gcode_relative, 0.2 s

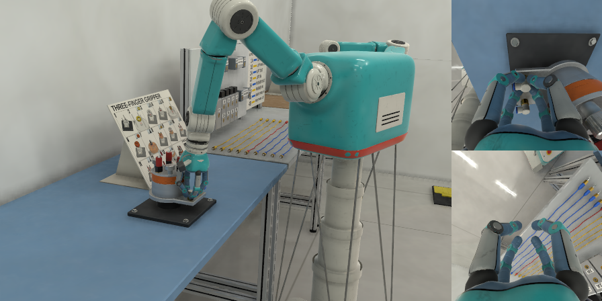R 314 -360 226, 0 0 -100, 97 23 0, 26, tips 0 -20 123, 20 0 123, 0 20 123, -20 0 123. L 190 543 71, 12 5 -99, 38 92 9, 10, tips 0 9 122, 12 0 122, 0 -14 122, -10 0 122. Base. Camera -705 1402 536, 64 -72 -26, -74 -67 3

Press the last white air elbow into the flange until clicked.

T1 G91 G1 X0.0 Y0.0 Z0.0 A0.0 B0.0 C0.0 S26.8
T2 G91 G1 X0.0 Y0.0 Z0.0 A0.0 B0.0 C0.0 S0.0
T2 M100 (thumb) -1.0 13.7 9.6
T2 M100 (index) 22.8 3.0 15.7
T2 M100 (middle) -3.0 -24.0 15.9
T2 M100 (ring) -19.8 4.0 12.9
